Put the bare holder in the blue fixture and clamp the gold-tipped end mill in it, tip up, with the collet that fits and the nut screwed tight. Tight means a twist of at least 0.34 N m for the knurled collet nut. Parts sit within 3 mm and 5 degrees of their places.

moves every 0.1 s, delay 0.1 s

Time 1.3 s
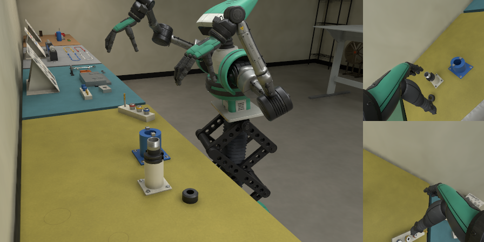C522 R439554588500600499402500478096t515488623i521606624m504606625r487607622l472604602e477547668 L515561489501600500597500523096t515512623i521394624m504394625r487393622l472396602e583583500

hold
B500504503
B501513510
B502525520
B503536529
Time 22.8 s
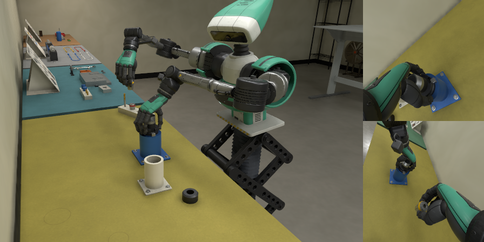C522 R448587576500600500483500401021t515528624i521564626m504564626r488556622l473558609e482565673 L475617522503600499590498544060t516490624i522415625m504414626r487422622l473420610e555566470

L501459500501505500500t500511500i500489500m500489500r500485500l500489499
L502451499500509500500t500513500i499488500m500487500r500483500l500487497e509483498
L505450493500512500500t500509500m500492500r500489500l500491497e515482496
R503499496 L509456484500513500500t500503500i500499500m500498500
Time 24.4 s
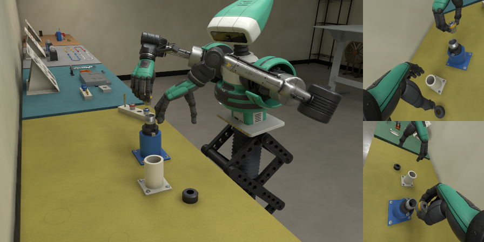C522 R474588524500600500483500401021t515527624i521563626m504564626r488556622l473558609e472557634 L503588470501600500599498483084t515503625i521404626m504403626r488403622l473404607e602569462

R504520493499500500500 L524497456500512500500
L521497460500511500500
R500499501 L514498474500507500500
R500499500 L507499489
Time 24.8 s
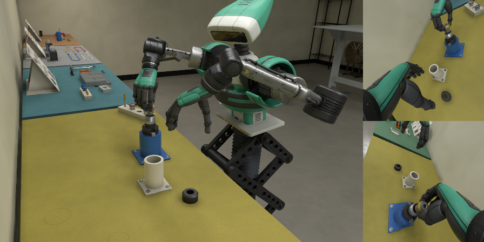C522 R475594521500600499483499401021t515527624i521563626m504564626r488556622l473558609e471559629 L512587453501600500595499467084t515503625i521404626m504403626r488403622l473404607e607570463

hold
hold
hold
hold
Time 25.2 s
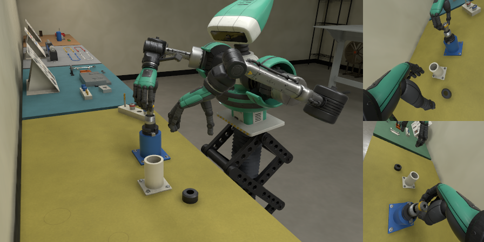C522 R475594520500600499483499401021t515527624i521563626m504564626r488556622l473558609e471559629 L512587451501600500594499467084t515503625i521404626m504403626r488403622l473404607e607570463

hold
R500499500 L500500500
L499500500
hold
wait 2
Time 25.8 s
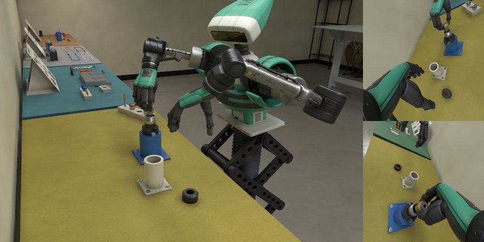C522 R475594520500600499483499401021t515527624i521563626m504564626r488556622l473558609e471559629 L512587451502600500594499467084t515503625i521404626m504403626r488403622l473404607e607570463

R501500499500500501500
R501502499501500502500
R501506499
R501508500
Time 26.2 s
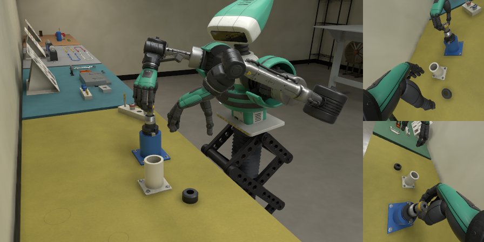C522 R475595520499600500483499401021t515527624i521563626m504564626r488556622l473558609e471559629 L512587451502600500594499467084t515503625i521404626m504403626r488403622l473404607e607570463

R500509500
R500509500
R500507500
R501504501
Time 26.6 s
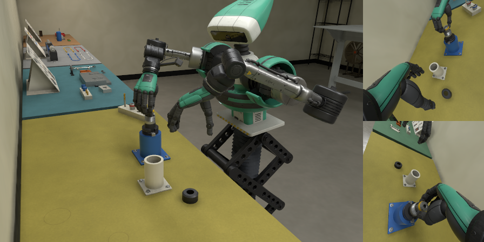C522 R475599520499600500483500401021t515527624i521563626m504564626r488556622l473558609e471560628 L512587451502600500594499467084t515503625i521404626m504403626r488403622l473404607e607570463

R500501501
hold
hold
R500501500t501513496i499491497m500494497 L500506501t500502500i500498500m500498500r500498500l499497499
Rt500501500i500499500m500499500 L500513501500499500500
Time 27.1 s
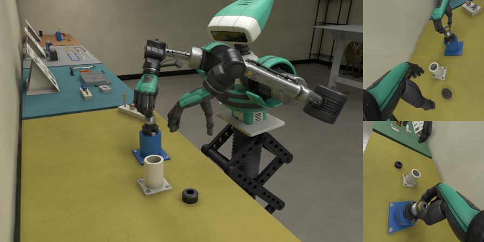C522 R475600520498600499483499401021t515527624i521563626m504564626r488556622l473558609e471561629 L512587451501600500594499467084t515503625i521404626m504403626r488403622l473404607e607570463

Rt500499500i500501500m500501500r500501500l500501500 L500517500500498500500
R500498501t500499500i500502500m500502501r500502500l500502500 L500517500500498500500
R499488502i500502500m500503501r500503500l500503500 L500516500500498500500
R497476506500501500500t500499500i500503500m500504501r500504500l500504500 L500516501500498500500
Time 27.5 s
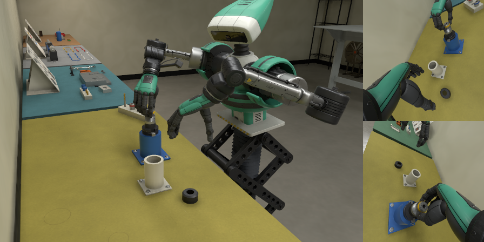C522 R475600520499600500483499401026t515524625i521565626m504564625r488557622l473559609e471561629 L512593451502600500595499468088t515505625i521402626m504402626r488401622l472401605e609571463

R492471520500502500500t500494499i500509499m500509499r500513500l500511500e502487518 L500516501499498501500
R487477536500503500500t500489500i500513499m500513499r500518500l498519500 L501517500499498501500
R482489548499504500500t500486500i500515499m500515499r500521500l499521500 L501516501500498500500
R480501552499504500500t500484500i500516500m500516500r500515501l500518500 L500515501500498500500
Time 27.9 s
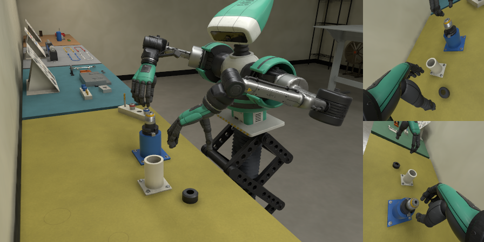C522 R472590527498600500480499402040t515519624i521574625m504574626r488570622l472571610e471557636 L512600451501600500596499471088t515505625i521402626m504402626r488401622l472401605e612572464

R479508554500504499500t500483500i500516500m500516500r500519500l502514498 L499516501500498500500
R480508554500504499500t500484500i500515500m500516500r500517499l501512496e512510552 L500517500500498500500
R480508554500504500500t500490500m500510500r500513499l500510496e516509550 L500517500500498500500
R480508553500504500500e519511548 L501516500500498501500
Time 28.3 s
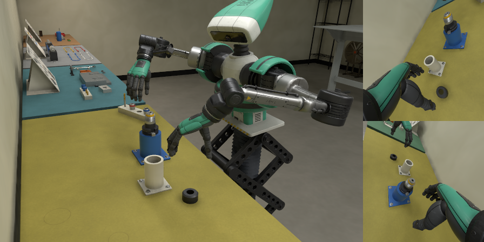C522 R464592549499600498475498403081t515498624i521595625m504594626r488593622l473593608e474562657 L512607452501600500596499474088t515505625i521402626m504402626r488401622l472401605e614573464

R480508553500504500500e521512543 L500516501500498501500
R479507554500504500500r500501500e525511543 L500516500500498500500
R479508554500504500500 L500517500500498500500
R479508553500504500500 L500516500500498500500
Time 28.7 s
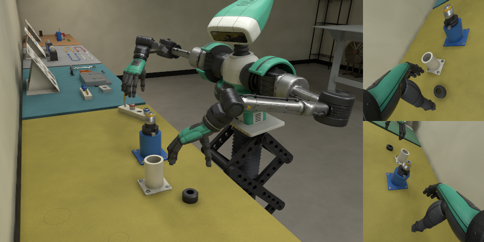C522 R457595568498600497470497405090t514494624i521599625m504599626r487599622l472599605e483566676 L512613452500600500597500476088t515505625i521402626m504402626r488401622l472401605e615574465

R480508553500504500500 L501517501500498500500
R479507553500504500500 L500516501500498500500
R479507553500504499500 L500516500500498500500
R479507553500504499500 L500517500500498500500
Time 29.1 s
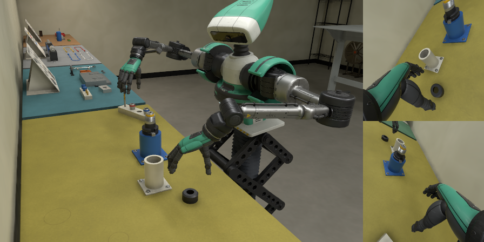C522 R447598593497600496464496407090t514494624i521599625m504599626r487600622l472599605e495571690 L512621452501600500598499479088t515505625i521402626m504402626r488401622l472401605e616574465

R479508554500505500500 L500517500499498500500
R479508554500505500500 L500516500499498500500
R479508553500504500500 L501514500500498500500
R479508553500504500500 L500513500
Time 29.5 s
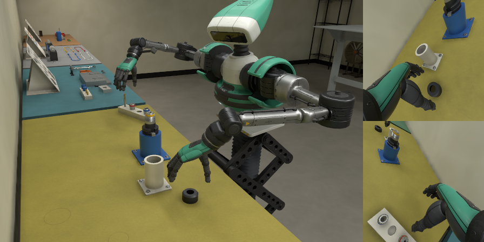C522 R439602615498600496458495409090t514494624i521599625m504599626r487600622l472599605e506573697 L512628452501600499598499482088t515505625i521402626m504402626r488401622l472401605e616575465

R479509553500504500500 L500512500500499501500
R480512551499504500500 L500509500
R485522539499504500500 L500505500
R490528525
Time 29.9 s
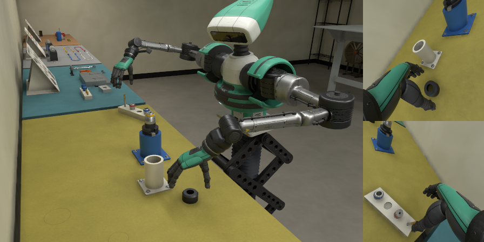C522 R431605634498600495454494411090t514494624i521599625m504599626r487600622l472599605e513574701 L512632452500600500599500483088t515505625i521402626m504402626r488401622l472401605e617575465

R495522512
R498509504
R500502501501501501500 L501500500
hold
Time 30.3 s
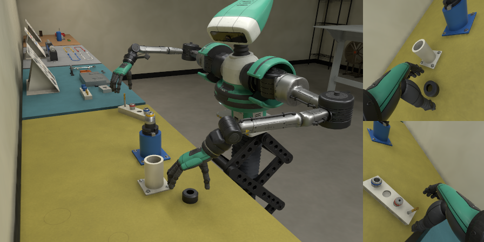C522 R427614644498600494451494413090t514494624i521599625m504599626r487600622l472599605e515574701 L512633452500600500599500483088t515505625i521402626m504402626r488401622l472401605e617575465

hold
hold
hold
Ri499501500m500494499r500499500
Rt500498500i497504500m500472492r500481499l501492503
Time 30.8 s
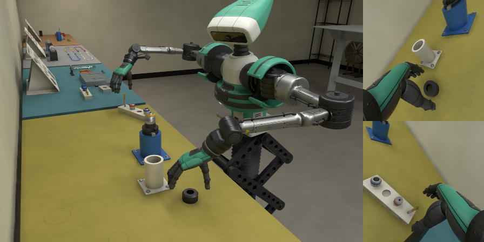C522 R427614644497600495451494413090t514494624i521599625m504599626r487600622l472599605e515574702 L512633452500600500599500483088t515505625i521402626m504402626r488401622l472401605e617575465

Rt501496499i496505499m501451472r501452483l504466503
Rt501495499i496505499m502455458r502445458l507443483
Ri497502499m501475460r502465451l506452458
Rm501493481r501488467l502477454
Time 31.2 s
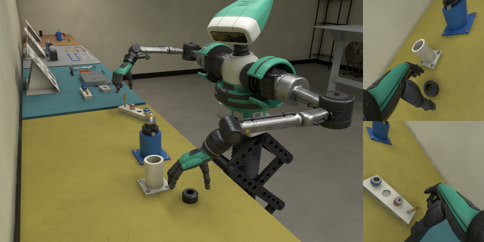C522 R427614644497600495451494413071t515489623i517604624m505547590r489544592l478550599e515574702 L512633452500600500599500483088t515505625i521402626m504402626r488401622l472401605e617575465

Rt500499500m501498493l501496474
Rm500500496l500501491
R500501500t500502501i500498501m500500496r501500495l501501497 L500501500t500498500i500502500m500502500r500502500l500501501
R500508500t500508502i500492502 L500509500500500499500t500492500i500508500m500507500r500508500l501506503
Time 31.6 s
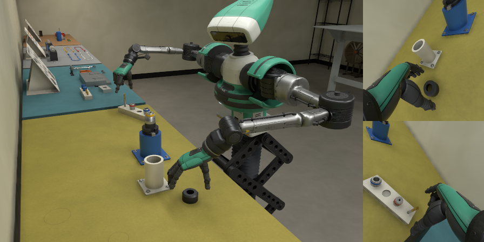C522 R427614644497600495451494413072t515488623i515606624m506543577r490540570l479538562e515574702 L512633452500600500599500483088t515505625i521402626m504402626r488401622l472401605e617575465

R500515499t500513501i500489501 L501517499t500489500i500511500m500511500r500511500l501510504
R501519499t500512501i500488501r500500499l500500499 L501519499t499489500i500511500m500511500r500511500l500511503
R501518500t500510500i500489500 L500515499t499490500i500511500m500512500r500511500l500510501
R500514501t499510500i499488500 L500511500t500490500i500511500m500512500r500512500l500511500
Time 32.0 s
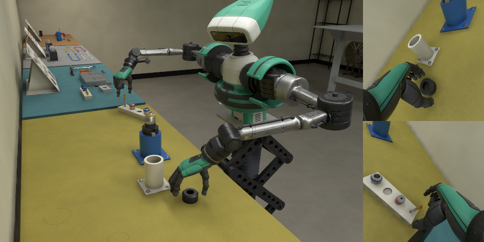C522 R428620643497600495451494413051t516501625i516592626m506544575r490540566l479539560e515574702 L513639452501600500599499483064t515493625i521414626m504413626r488413622l473413610e616576465

R500509501t500510500i500489500 L500506501t500491500i500511500m500512500r500512500l500510500
R500504500t500509500i500489500 L500502501t500491500i500511500m500511500r500511500l500510500
Rt500509500i500488500 Lt500490500i500500499m500506500r500506500l500504500
Rt500509500i500488500 Lt501498499i500502499m500500499r500504500l500503500
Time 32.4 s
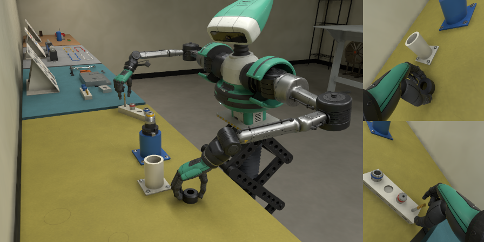C522 R428624644497600495451494413033t515513625i515578626m506544575r490540566l479539560e515574702 L512641452501600500599499483044t515485625i521425626m504426626r488428622l473426609e615576465

Rt500508500i500487500 Lt501492498i500504499m500501498
Rt500510500i500494500 Lt501488498i500509499m500504498
Rt500511500i500494500 L500500500t501487498
Rt500503499i500495499 Lt501486498i499510499m500506499r500502500l500503500
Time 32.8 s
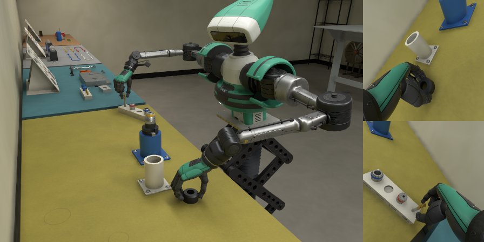C522 R428624644497600495451494413015t515524625i515565626m506544574r490540566l479539560e515574702 L513642452501600500599499483044t515484624i521425625m504425625r488430622l473428609e615576465

Rt500506498i501490498m500500498r500501499l500500499 Lt501485498
Rt500504500i500499500m500500499r500501500l500499500
Rt500505499i500497499l500500499
Rt500499501i500504501m500500501r500500501l500500501
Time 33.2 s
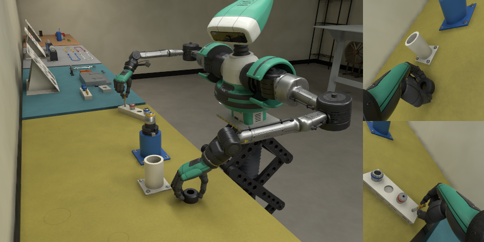C522 R428624644497600495451494413005t515531624i516559625m506544573r490541566l479539559e516574702 L513642452501600500599499483043t515484624i521425626m503426625r488432622l473431610e615576465

Rt500501500
hold
Rt500501500i499501500
Rt500503500i500497500
Rt500505500i500495500
hold
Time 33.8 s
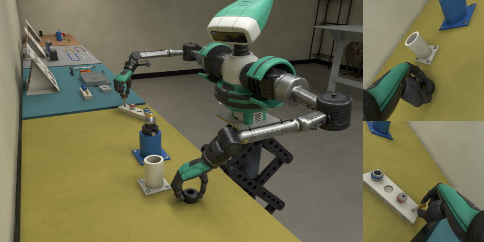C522 R428624644497600495451494413004t515533624i516560626m506544574r490541566l478539560e516574702 L513642452501600500599499483043t515484624i521425626m503426625r488432622l473431610e615576465

Rt500504500i501495500
R500498500t500501499i501497499
R500489500t500507498i501492497m500500499r500500498l501500498 L500496500
R500477499t501512496i502488495m500500497r500500497l501500497 L500492500
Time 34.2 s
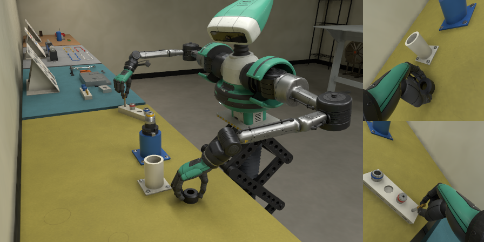C522 R428623644497600495451494413000t515535624i516557626m506544574r490541566l478539560e516574702 L513642452501600500599499483043t515484624i521425626m503426625r488432622l473431610e615576465

R500462499t501515495i502487495 L500488499
R501452498m500500497r500500497l501500497 L500486500
R504449491m500500497r500500497 L500482500500501500500
R508451481t502514495m500500497l500500498 L500479500500502500500
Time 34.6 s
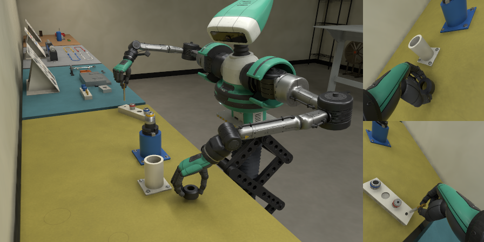C522 R428607643497600495451494413000t515537624i516556625m506544571r491540563l479539556e515573701 L513637452501600500599499483043t515484624i521425626m503426625r488432622l473431610e616576465

R512461468m500500497r499500497l500500498 L500477500500503500500
R516472459 L499475501501504500500
R519483452i502487495m500500497r500500497l500501498 L499474501501505500500
R520487450 L498474502500505500500
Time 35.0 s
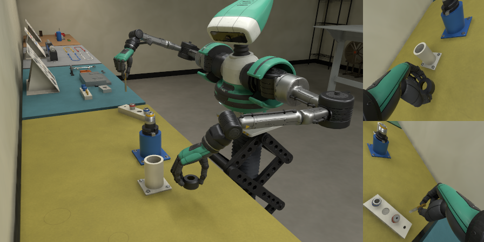C522 R433593629497600495451494413000t515537624i516556625m506544567r490540559l479539554e511572699 L512628452501600500598499479043t515484624i521425626m503426625r488432622l473431610e616575465

R520489449499499500500m500500497r500501498l500501498 L498475503500504500500
R520489449 L497474504500504500500
R520490449m500501498r500501499l500501499 L497475504500504500500
R520490449e475494481 L496475504500504500500e496499498
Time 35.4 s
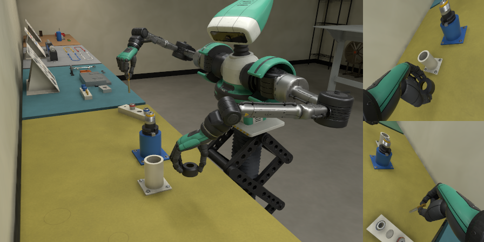C522 R441588608497600495451494413000t515537624i516556625m506544564r490541557l478541552e503572695 L511617453501600500596499473043t515484624i521425626m503426625r488432622l473431610e615574465

R520489449m500501499r500501499l500501499 L496475505500504500500e491498497
R520488449 L495475506500504499500
R520490449 L495475507500504500500
R520490449r499501499 L494476507500504500500
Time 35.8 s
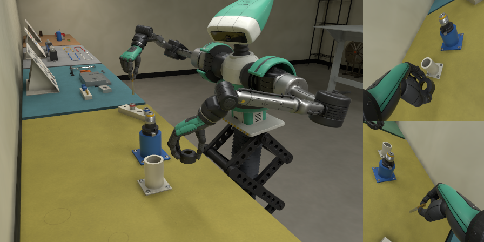C522 R448584590497600495451494413000t515537624i516556625m506545563r490542556l478542551e492569686 L510609455501600500595499468043t515484624i521425626m503426625r488432622l473431610e611574464

R520489450 L494476508500504500500
R520489450e476485461 L493476508500504500500
R520489449 L493477508500505500500e487495496
R520489449 L493477509500505500500
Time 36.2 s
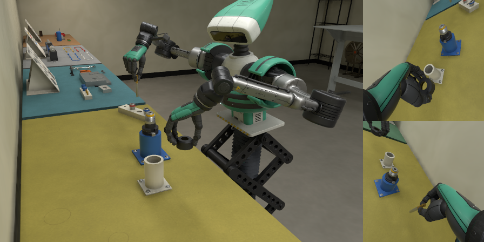C522 R457580566497600495451494413000t515537624i516556625m506545563r490543556l478542551e481565671 L507598458501600500593499462043t515484624i521425626m503426625r488432622l473431610e607573462

R520488449 L494476509500504500500
R520489450499500500500 L494477509500504500500
R520489450 L493476508500504500500
R519489450e496484451 L493476509500504500500e490496499
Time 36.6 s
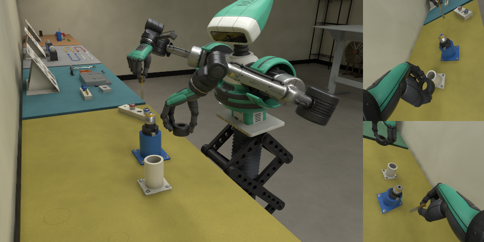C522 R464576547497600495451494413000t515537624i516556625m506545563r490543556l478542551e474558652 L504590461501600500590499457043t515484624i521425626m503426625r488432622l473431610e601571461

R519490449e500483452 L493476509500504500500
R519493451 L494478508500504500500
R515506463 L496485505t500486498i500510498m501505499
R510519477
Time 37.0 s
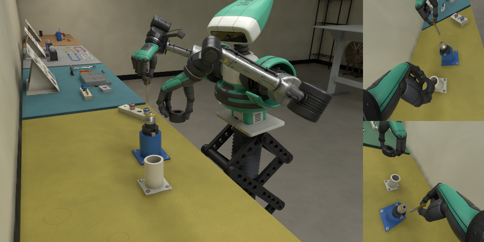C522 R473572524497600495451494413000t515537624i516556625m506545563r490543556l478542551e473552632 L501580465501600500587499451043t515484624i521425626m503426625r488432622l473431610e595568461

R504518490
hold
R500501501
Rt503514495
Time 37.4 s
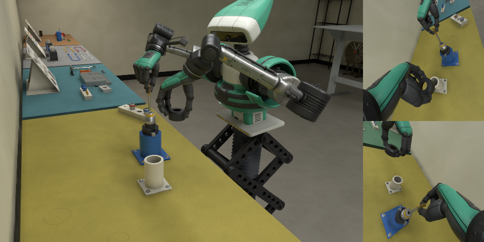C522 R474578520497600494451494413000t515537624i516556625m506545563r490543556l478542551e473554626 L501580465501600500587499451043t514484624i521425626m504426626r488432622l473431610e594568461

hold
R500499500
hold
hold
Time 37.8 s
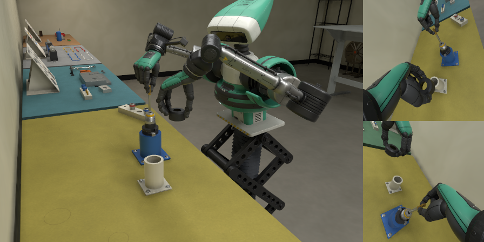C522 R474578520497600494451493413000t516537624i516556625m506545563r490543556l478542551e473554626 L501580465501600500587499452043t514484624i521425626m504426626r488432622l473431610e594568461

hold
R500500501
R500502501
R500504501500501501500
R501505501
R501505501500500500500
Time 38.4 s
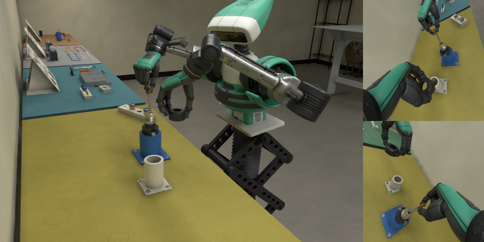C522 R474579520496600494451493413000t516537624i516556625m506545563r490543556l478542551e473554627 L501580465501600500587499452043t514484624i521425626m504426626r488432622l473431610e594568461

R501506501 Lt502485498
R500506500
R500504500
hold
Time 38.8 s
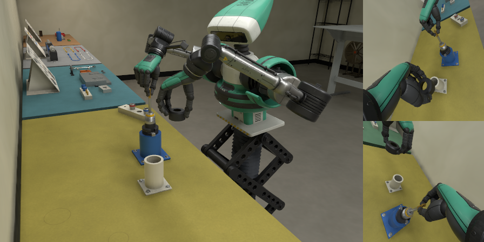C522 R474581520496600494451493413000t516537624i516556625m506545563r490543556l478542551e472555627 L501580465501600500587499452043t515484624i521425626m504426626r488432622l473431610e594568461

hold
R501508501
R501517501
R501523500
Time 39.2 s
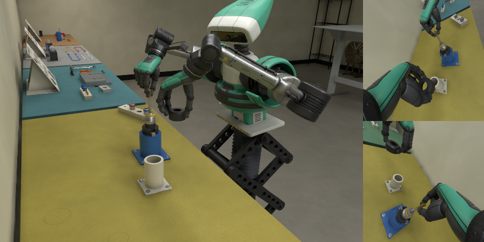C522 R474583520496600494451493413000t516537624i516556625m506545563r490543556l478542551e472556627 L501580465501600500587499452043t515484624i521425626m504426626r488432622l473431610e594568461

R500522500e498507503
R500519501e499504502
R500513501
R501506500
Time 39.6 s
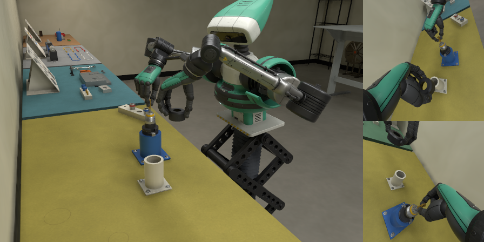C522 R474591520496600494451493413000t516537624i516556625m506545563r490543556l478542551e471559628 L501580465501600500587499452043t515484624i521425626m504426626r488432622l473431610e594568461

hold
hold
hold
Rt501507498i501494498 L500499500500481499500
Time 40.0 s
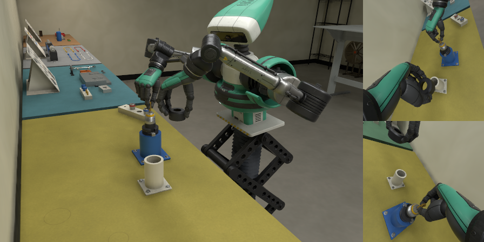C522 R474594520496600494451493413000t516537624i516556625m506545563r490543556l478542551e471560628 L501580465501600500587499452043t515484624i521425626m504426626r488432622l473431610e594568461

Rt500501500i500499500 L500499500500462499500
Rt500499500i500501500 L501499501500453500500
R500498501t500498500i500501500 L501499501500452500500
R499486501t500498500i500502500 L500499501500452500500
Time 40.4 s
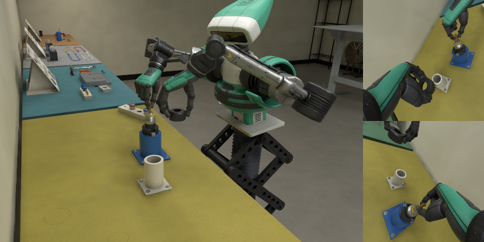C522 R475593520496600494451493413001t516536624i516557626m506545563r490543556l478542551e471560628 L501580465502600500600498491043t515484624i521425626m504426626r488432622l473431610e599568461

R498473504t500497500i499502500 L498499503500453500500
R495466518500497500500t500492500i499509500m500498503r500500503l500499503 L492498517500463500500
R490469533501494500500t500487500i499514500m500500504r500499504 L485497532500473500500
R485481547501492500500t500488500i500513500m500499507r500498507l501498506 L480497541499479500500e459486501
